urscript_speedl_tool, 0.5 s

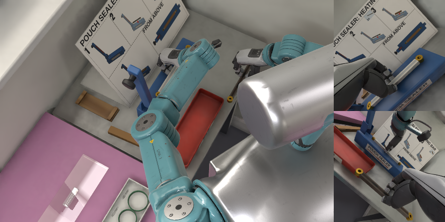R 236 1224 704, 0 100 0, -87 0 49, 9, tips 15 34 124, 20 58 126, 4 58 125. L 10 1216 710, 0 100 -1, 86 0 -52, 9, tips 16 -34 124, 22 -58 125, 5 -58 125. Base. Camera 1294, -1 91 42, 100 1 0

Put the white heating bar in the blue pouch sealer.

speedl(in_tool([0.000, 0.000, 0.000, 0.00, 0.00, 0.00]), a=5) # right
rq_move(255) # right
set_thumb([0.000, 0.000, 0.000]) # right
set_index([0.000, 0.000, 0.000]) # right
set_middle([0.000, 0.000, 0.000]) # right
speedl(in_tool([-0.001, 0.000, 0.006, 0.00, 0.00, 0.00]), a=5) # left
rq_move(228) # left
set_thumb([-0.002, 0.033, 0.011]) # left
set_index([0.002, -0.022, 0.007]) # left
set_middle([0.000, -0.016, 0.006]) # left
set_base([0.000, 0.000, 0.000])
